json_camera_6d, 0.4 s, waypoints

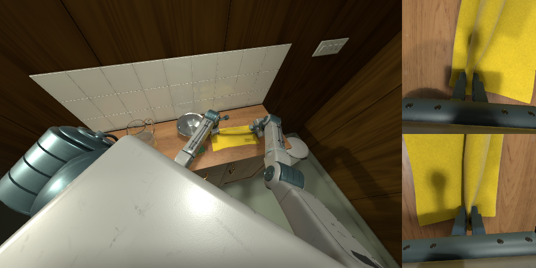R 362 -18 925, -10 23 97, -24 -95 20, 8. L 90 -9 920, 13 39 91, 26 87 -42, 10. Camera 1594, 0 -56 -83
{"right": {"position": [0.362, -0.018, 0.925], "rotation": [-0.967, 0.210, -0.145, -0.236, -0.951, 0.199], "gripper": 0.008}, "left": {"position": [0.090, -0.009, 0.920], "rotation": [0.957, -0.289, -0.016, 0.257, 0.873, -0.416], "gripper": 0.010}}

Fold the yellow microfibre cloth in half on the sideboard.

{"right": {"position": [0.361, -0.016, 0.927], "rotation": [-0.970, 0.229, -0.086, -0.243, -0.936, 0.254], "gripper": 0.046}, "left": {"position": [0.091, -0.003, 0.918], "rotation": [0.959, -0.285, -0.003, 0.256, 0.866, -0.430], "gripper": 0.050}}
